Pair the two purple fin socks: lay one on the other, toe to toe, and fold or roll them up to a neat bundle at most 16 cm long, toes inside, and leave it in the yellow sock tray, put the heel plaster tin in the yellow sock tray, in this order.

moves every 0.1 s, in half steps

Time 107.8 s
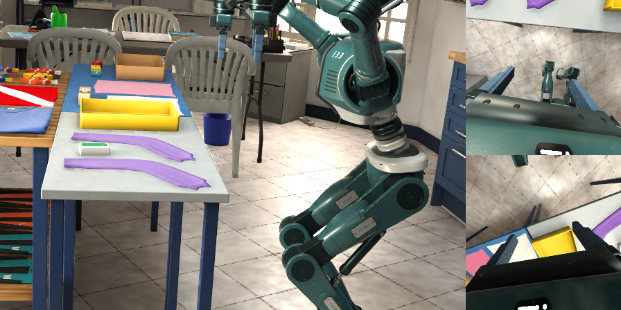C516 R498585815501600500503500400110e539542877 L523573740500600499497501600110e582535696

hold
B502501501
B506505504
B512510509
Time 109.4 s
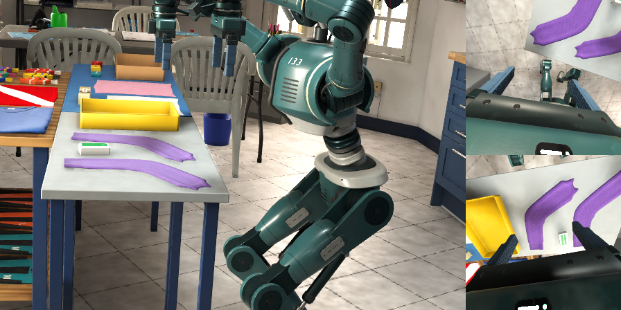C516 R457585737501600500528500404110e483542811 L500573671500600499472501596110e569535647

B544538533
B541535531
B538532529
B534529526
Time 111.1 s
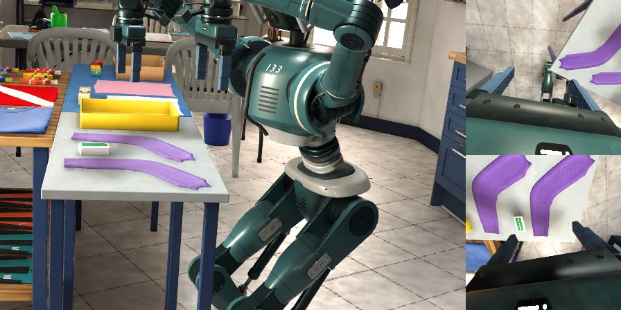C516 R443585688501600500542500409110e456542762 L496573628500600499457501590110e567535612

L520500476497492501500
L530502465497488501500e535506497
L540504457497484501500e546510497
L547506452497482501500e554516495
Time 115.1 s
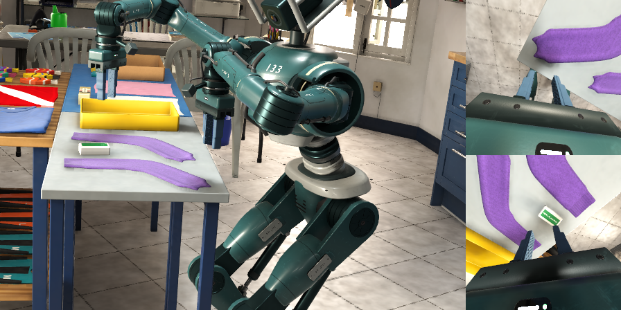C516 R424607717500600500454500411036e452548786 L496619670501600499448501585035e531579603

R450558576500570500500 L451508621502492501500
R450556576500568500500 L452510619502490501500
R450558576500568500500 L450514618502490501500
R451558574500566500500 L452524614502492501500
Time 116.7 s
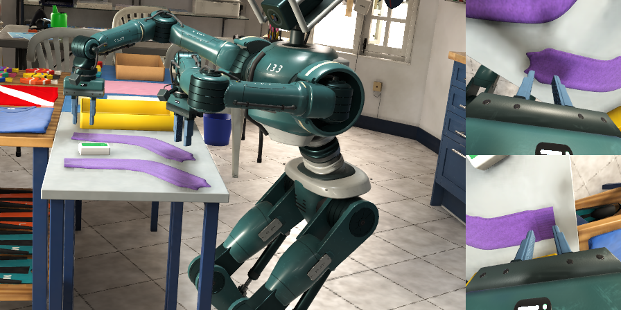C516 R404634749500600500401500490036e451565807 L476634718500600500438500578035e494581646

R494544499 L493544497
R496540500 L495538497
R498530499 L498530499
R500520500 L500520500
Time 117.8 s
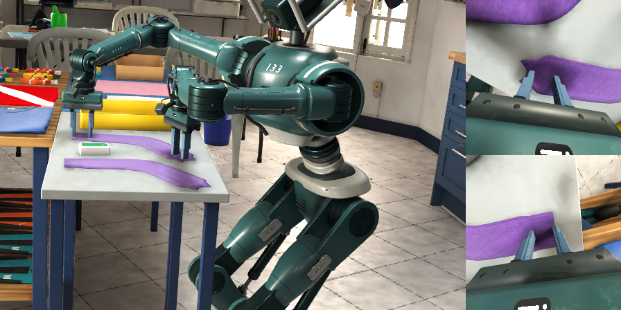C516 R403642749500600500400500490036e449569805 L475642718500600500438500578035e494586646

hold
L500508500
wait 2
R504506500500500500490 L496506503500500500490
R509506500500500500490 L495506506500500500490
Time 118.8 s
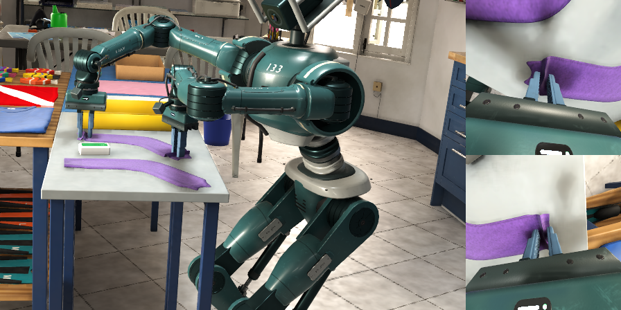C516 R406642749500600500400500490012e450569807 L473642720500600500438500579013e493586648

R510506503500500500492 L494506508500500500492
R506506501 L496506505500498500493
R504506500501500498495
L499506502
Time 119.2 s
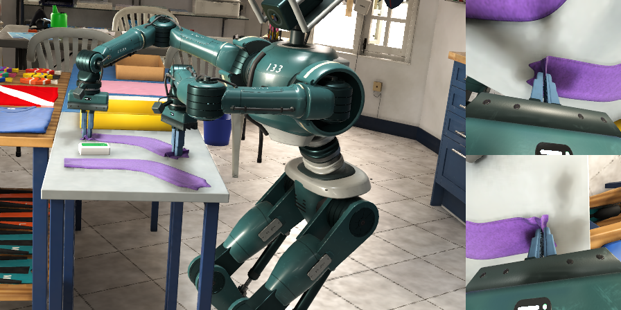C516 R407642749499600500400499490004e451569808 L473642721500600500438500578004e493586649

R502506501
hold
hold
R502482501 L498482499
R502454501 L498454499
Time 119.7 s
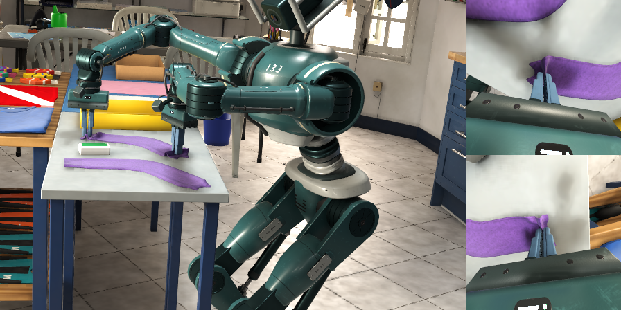C516 R407640749500600500400500490003e451568808 L472639721500600500437500578004e493586649

R501426494e508468497 L501426494
R503412484e507460490 L504412487e507450490
R507404468e504458478 L507406472e512446479
R513408455 L514410462
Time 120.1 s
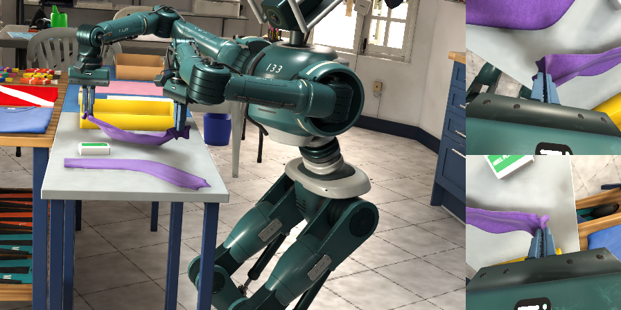C516 R408624746500600500400500490003e452561806 L473623718500600500437500578004e494576647

R525426439500498500500 L528426451500498500500
R537446427500494500500 L544448446500494500500
R551472416500490500500 L562474441498490499500
R558492410500488500500e493478446 L570492438499488497500
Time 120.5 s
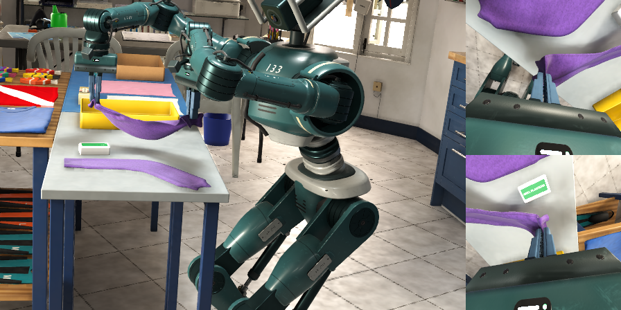C516 R417612728500600500401500485003e451555797 L484611705499600500434500575004e500571636

R552512410500488500500e490484438 L561510434501488498500
R535526413500490500500e486498431 L542526431500490500500
R512544415e483514425 L517544428498492499500
R492556419498496499500e483524421 L495556427
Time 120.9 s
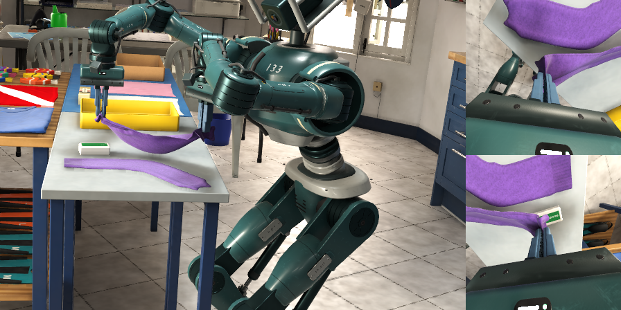C516 R422618710500600501402500479003e448554783 L491618690499600500429500570004e509575621

R483562425 L484564426501498498500
R481564429499498502500 L481564429
R480564431 L480562431
R480560435 L482558436
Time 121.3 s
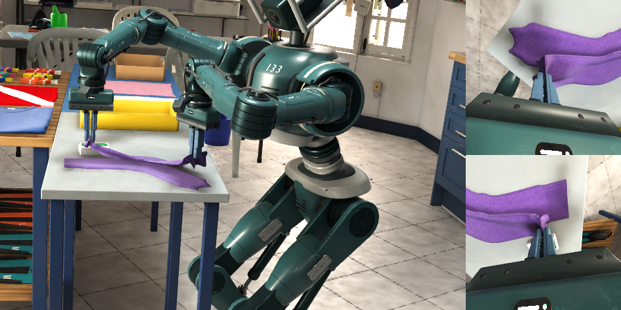C516 R419630697500600500402500478003e446561766 L488629677500600501429500570004e519585610

R483552443 L483552443
R484544450 L486544451
R489532464 L490532464
R493520477 L493522477
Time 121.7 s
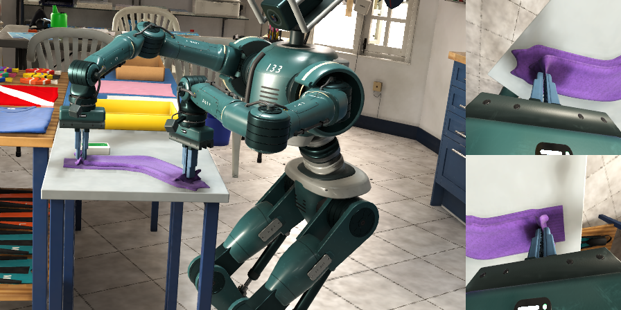C516 R416640686500600500402500478003e446569754 L485640666500600500429500570004e526590605

R498508490
L499502497
hold
L500500500
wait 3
L499500502
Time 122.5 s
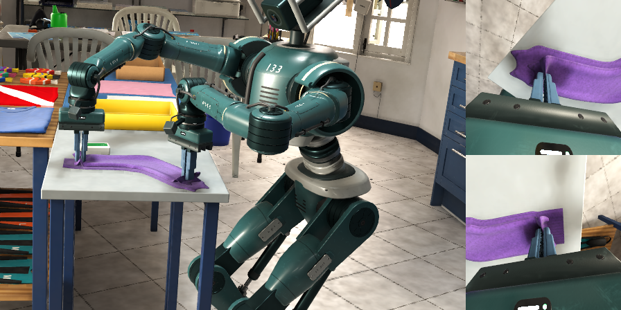C516 R416641685500600500402500478003e446570752 L484640665500600500429500570004e527591605

hold
hold
hold
R494496499502500496540 L505496494501498503540
R490492497502500492540 L509492486504498506540
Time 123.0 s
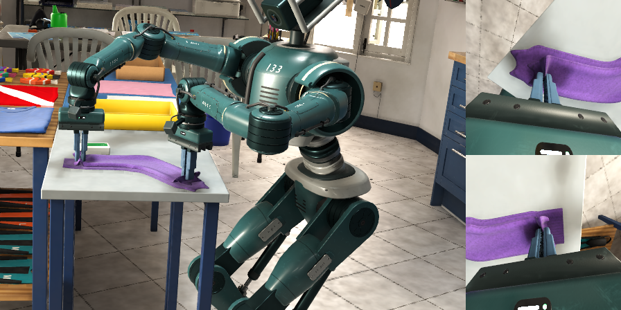C516 R416641685500600500402500478003e446570752 L484640666500600500429500570005e528591604

R489492495503500490540 L511490481505500507540
R488492497503500490540 L512492479508500506540
R488496497502500492535 L511496481508500506533
R488500497502500492500 L510500480505500507500
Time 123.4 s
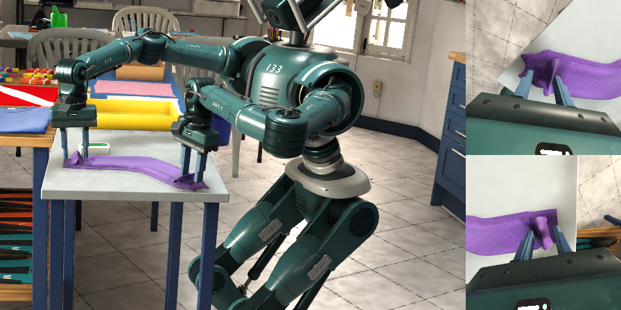C516 R413639684507600502403508478042e447573747 L487638661495600506428492569045e536591600

R490510497502498492500 L508506484504500506500
R492514498501500494500 L506514487505500504500e529502490
R496518498 L503518493e519504493
R498516499 L501516498e505502498
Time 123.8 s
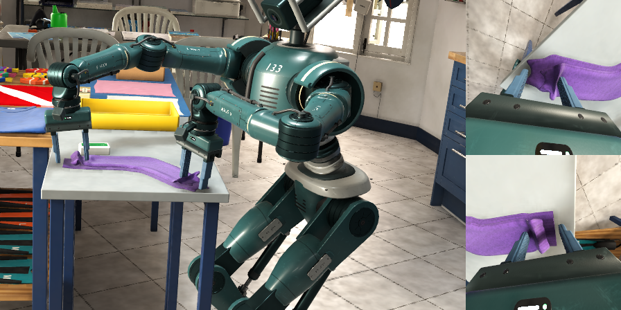C516 R411641684512599502403512478059e448577743 L488641658491599508429488569060e542591598

L500510500
hold
hold
R500506500
R500508500
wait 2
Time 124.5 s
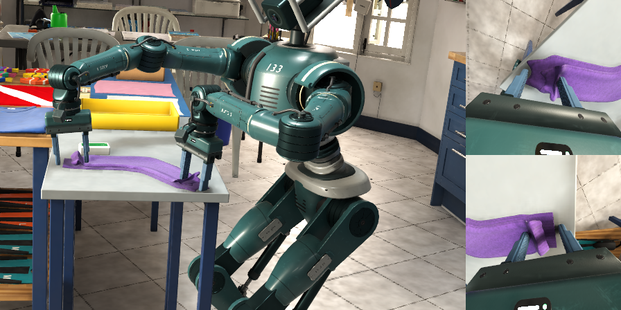C516 R411642684511599502403511478059e448578743 L488641659491599508429488569060e542591598

R506508501501500498486 L496506505502500501485
R513508504501500498471 L490506511502500501470
R520508505 L484506515
R522508506501498498467 L484508515502500501467
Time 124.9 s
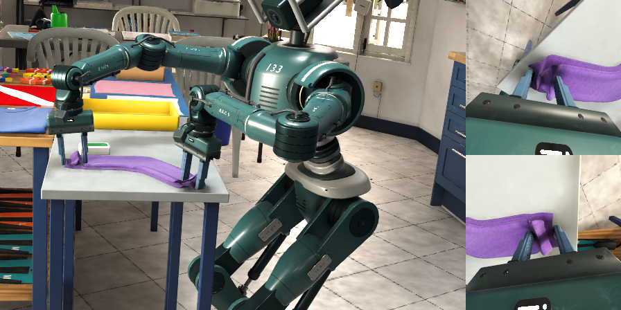C516 R413642684511599502403511478039e448576745 L487642660492599508429489569040e540592599

R522508504 L485506513
R518508504501500498470 L484506515502500501469
R514510502 L488508512
R512510503 L491508509
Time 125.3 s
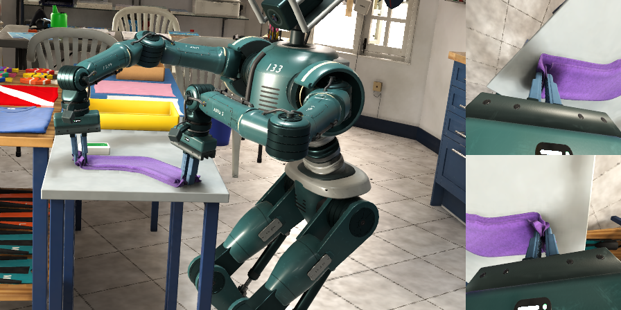C516 R416642685511599502403511478007e447575748 L484642663491599509429487569006e536592600

R510512503501500498500 L495508506
R505512503 L496508505
hold
R504512502
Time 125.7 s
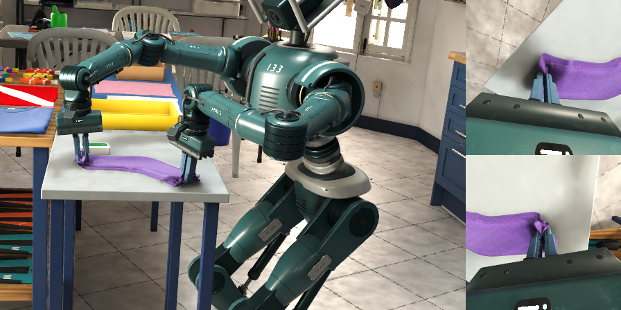C516 R418642685511599502403512478007e446574749 L483642663491599509429487569005e535592601

hold
hold
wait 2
L490486506499496497500
L479462512499490497500
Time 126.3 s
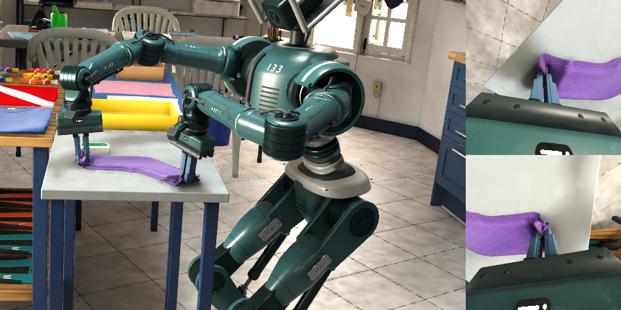C516 R418642685511599502403512478007e446574749 L483641664491599509428488568005e534592601

L463440522499482497500
L450432529498476495500
R502512501 L435440538497470492500
L425454546497464492500
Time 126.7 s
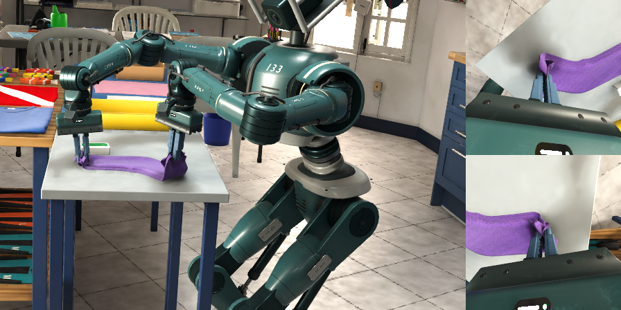C516 R418642685512599502403512478007e446574749 L475629669493600507419491558005e521585608

L416474551497458492500
L415492552496458494500
L416514551495464496500e436492574
L421532549497470496500e441502576
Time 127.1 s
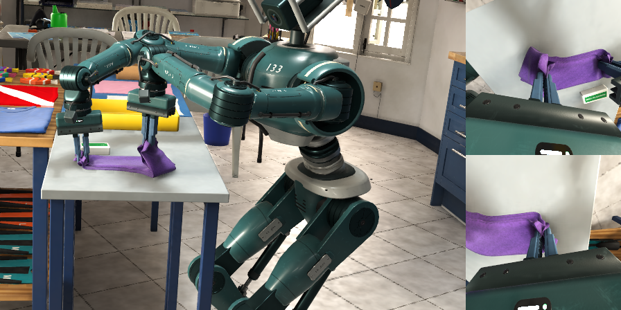C516 R418642685512599502403512478007e446574749 L458625679498600503406497533005e505582624

L434550541497480496500e455514565
L450560531496488498500e470524550
L467552518e484522530
L480536508500498500520
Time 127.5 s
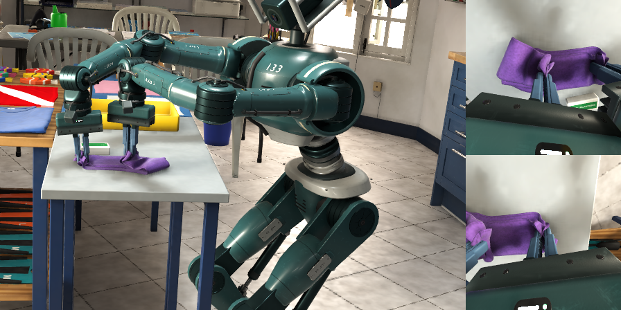C516 R418642685512599502403512478007e446574749 L445635688500600500402500520005e498585636

L485518504
L485504504
hold
L496500500
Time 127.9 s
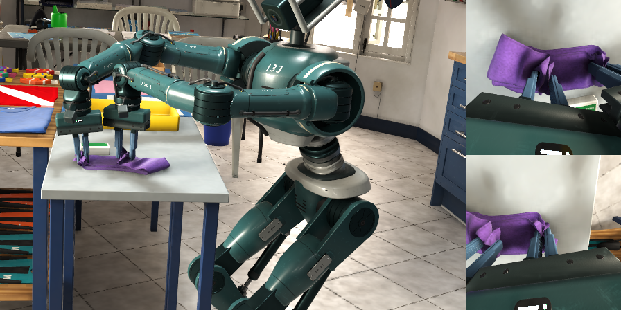C516 R418642685512599502403512478007e446575749 L443637689501600500402501520025e497586638

hold
hold
L498478499
L502454496500502500500
L517434484500504500500
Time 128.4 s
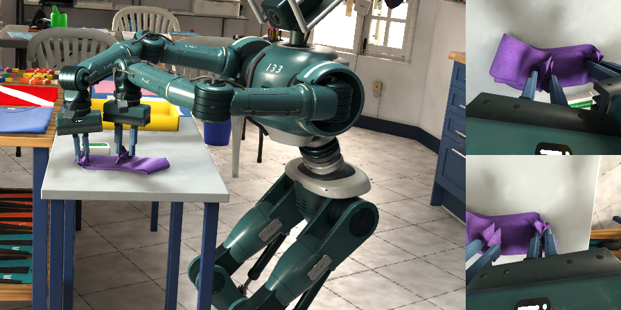C516 R418642685512599502403512478007e446574749 L442634689500600500402500520025e497584638

R502508501 L535432468500508500535
R511490501502502505500 L554446442500514500500
R520468501505506513500 L571464421498520499500e558484417
R533442500506512525500e510430516 L583478405498526499500e576490406
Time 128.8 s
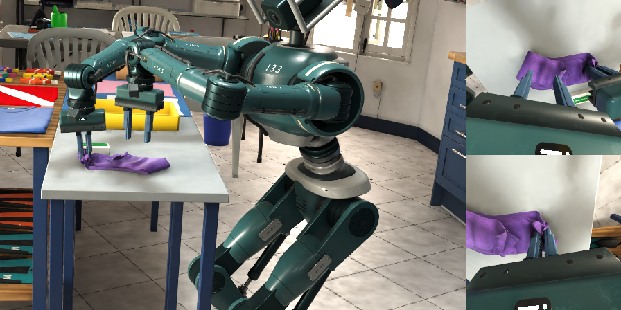C516 R420640685508600504402508480007e446571751 L453622678499600500404499529046e505579625

R547430500506518534500e520412514 L587484397500528500500e587498406
R560436500507524546500e533404505 L588488396501530498500e597504413
R573448500505528554500 L588488396499530497500
R582464499505530560500 L588488396498530499500
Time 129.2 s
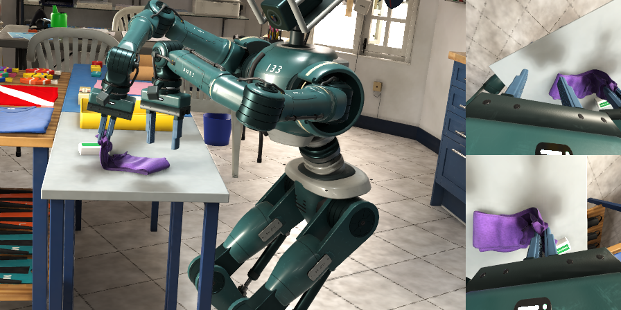C516 R430628685482598509402483493006e453552752 L469619659499600500411499546060e525580606

R584482500501530563500 L585488397498528499500
R581506501499526562500 L582490398499528497500
R576524503498520559500e573482408 L576492406501526498500
R564538502501514549500e546522413 L561494427501520498500
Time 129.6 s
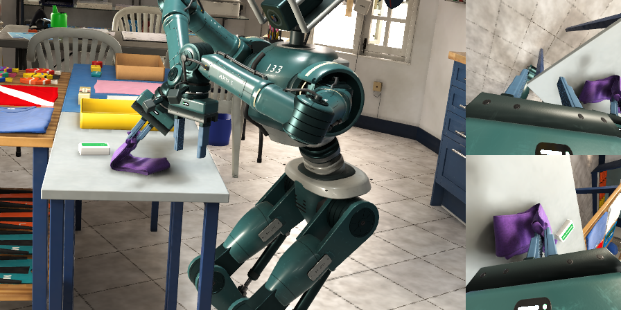C516 R447626686444581517419442510006e468541737 L486616638499600500423500563060e548581596

R549546499500508538500e518550429 L540494453498512499500
R531542499500504522500e504554451 L518498477498506499500
R518530500501500512519e500538473
R514514498e495524487
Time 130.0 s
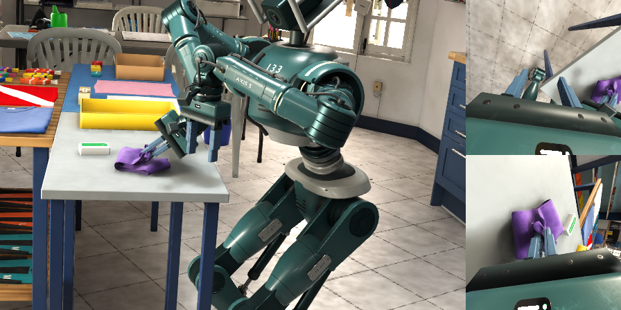C516 R456634686427565521436424513006e471550726 L494615629499600500428499569060e556582594

R514504498501500503500e495516493 L500500500
R508498497
hold
hold
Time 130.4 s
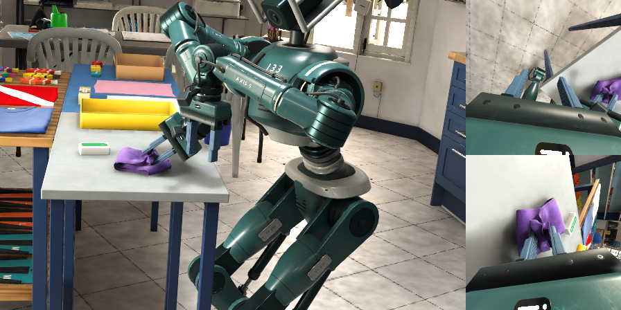C516 R458635685426564521437423512025e470552725 L494615629500600500428500569060e556582594

hold
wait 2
R515484496498500495500
R528466493495500487540
R521460492490502471540
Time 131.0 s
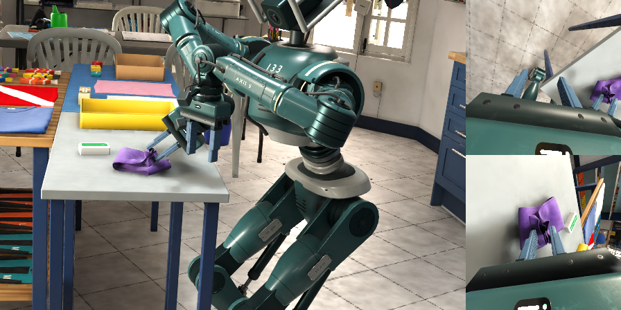C516 R462631684430569519432428514025e470550726 L494615629500600500428500569060e556582594

R504464497487502454540
R481472502483504439540
R468480507478504430540
R463484507478504430540
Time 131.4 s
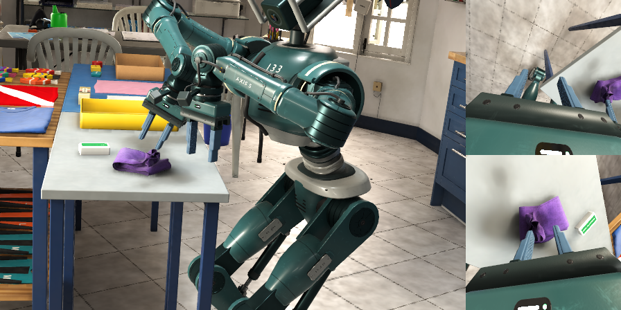C516 R458625685469595509409467524043e456550746 L494615629500600500428500569060e556582594

R465486508482504436540
R474488503488502452540
R483494503491502469540
R493498501495500487540
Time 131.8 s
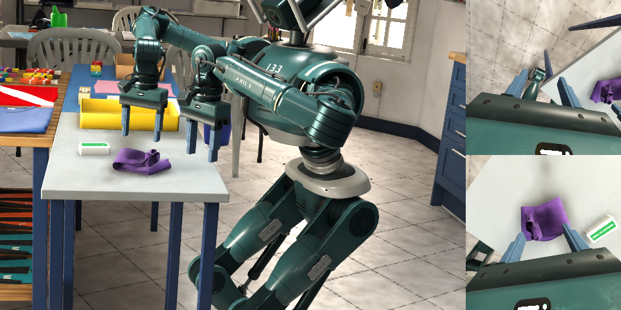C516 R453623685498600501404498527074e448559760 L494615629500600500428500569060e556582594

R497500501498500495536
R500500500500500500500
hold
hold
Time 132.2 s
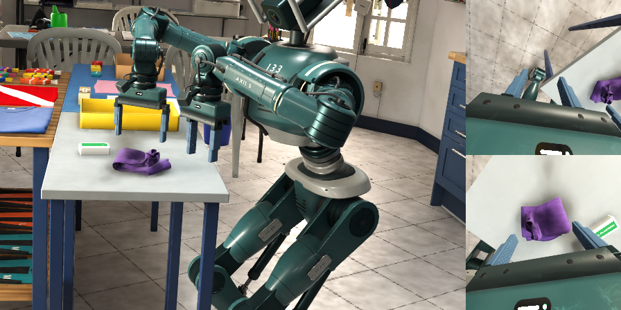C516 R453623686500600500404500527110e447559761 L494615629500600500428500569060e556582594

R501528503
R504558506
R503576508
R503574508
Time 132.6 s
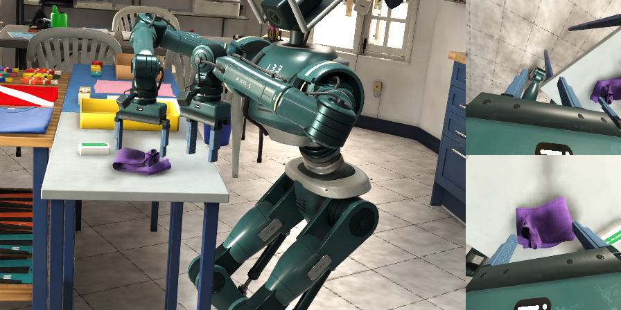C516 R453635687500600500404500527110e446564760 L494615629500600500428500569060e556582594

R502560505
R501538503500500500460
R500516500500500500490
R500506500501500498490
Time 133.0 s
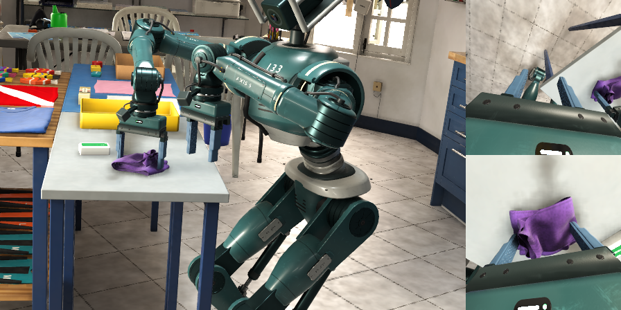C516 R453641687499600500404499527100e445568760 L494615629500600500428500569060e556582594

R502504501501500498490
R503502499501500498490
R503500499499500497490
R503500499499500497490
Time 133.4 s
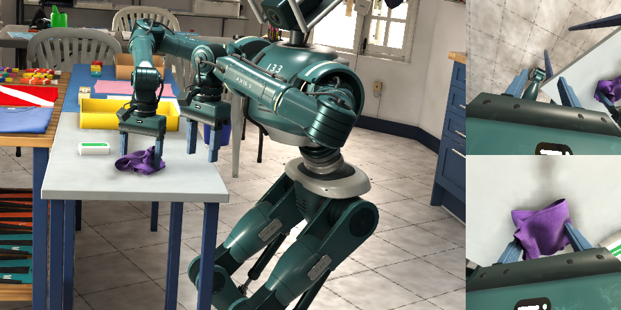C516 R453640687499600500404499527081e445567760 L494615629500600500428500569060e556582594

R502502501499500497490
R502502501501500498490
R502502501501500498490
R503502499501500498490
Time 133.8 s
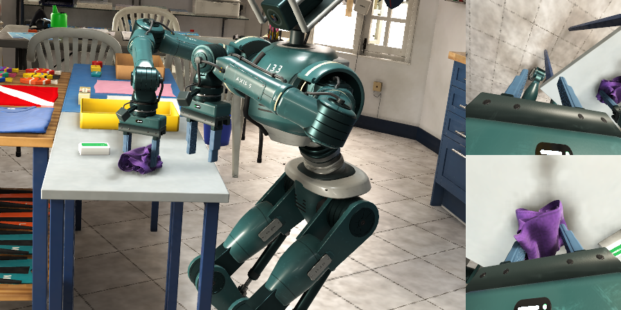C516 R453640687499600500404499527060e445567760 L494615629500600500428500569060e556582594

R501502498498500499490
R501502498498500499490
R502502501501500498490
R502502501501500498490
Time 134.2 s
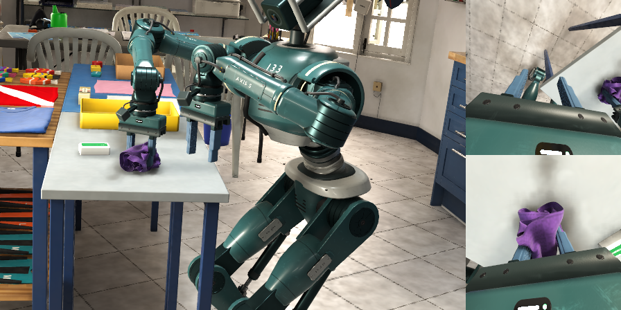C516 R453640687499600500404499527041e445567760 L494615629500600500428500569060e556582594

R502502501500500500490
R500502500498500499490
R500502500501500498490
R501502498501500498490
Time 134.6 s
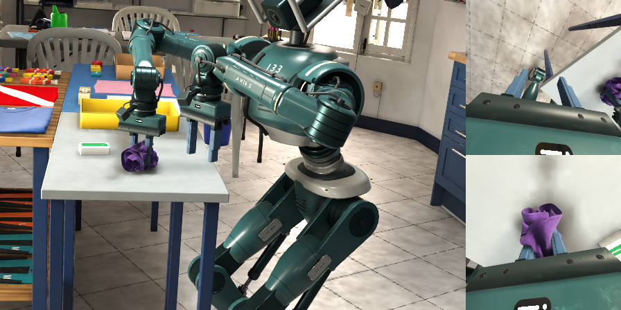C516 R453640687499600500404499527026e445567760 L494615629500600500428500569060e556582594

R503504499501500498490
hold
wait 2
R502504501500500500492
hold
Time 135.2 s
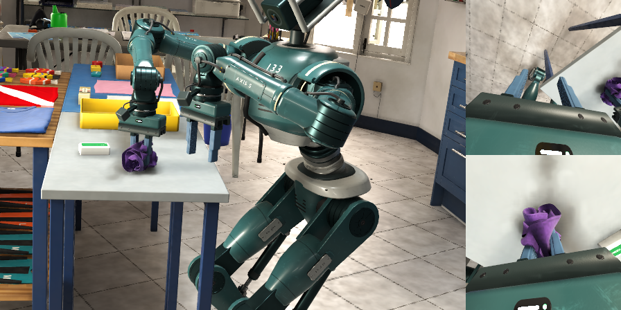C516 R453640687500600500404500527021e445567760 L494615629500600500428500569060e556582594

hold
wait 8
R502504501499502497504
hold
R502500501
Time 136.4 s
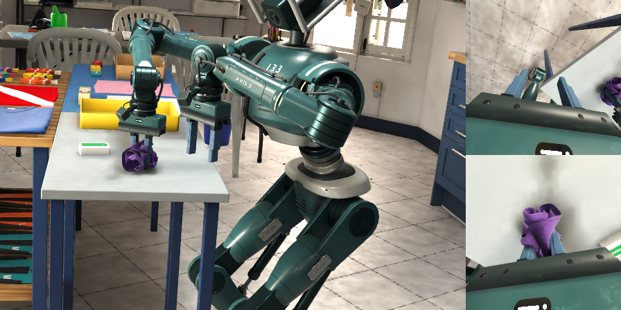C516 R453640687500600500404500527022e445568760 L494615629500600500428500569060e556582594

R501480512500498500500
R499458526
R495440548500496500500e504462553
R491436569502492501500
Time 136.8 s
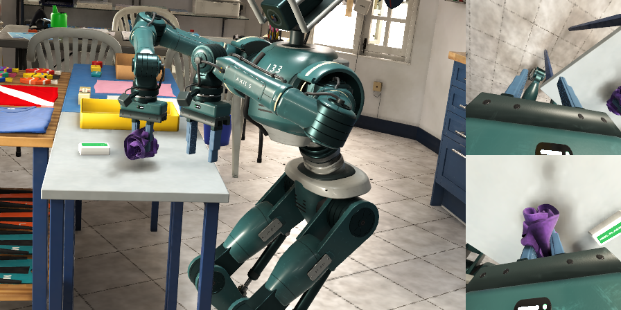C516 R453631694500600499403500524021e445563767 L494615629500600500428500569060e556582594

R487446596501490498500
R485460619501488498500
R484474634501484498500
R484480641502484501500
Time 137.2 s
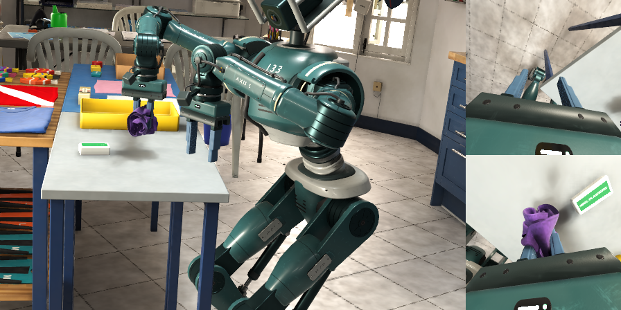C516 R450623720500600499401500515021e447561791 L494615629500600500428500569060e556582594

R482484644502484501500e544520643
R481486646503484499500e559526641
R484490645503482499500
R483496647503482499500
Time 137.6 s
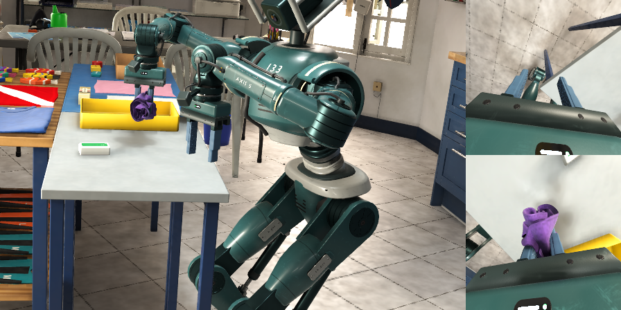C516 R446620750500600499400500503021e459567821 L494615629500600500428500569060e556582594

R482502649502482501500
R480506648502480501500
R482510644503480499500
R482512644503482499500
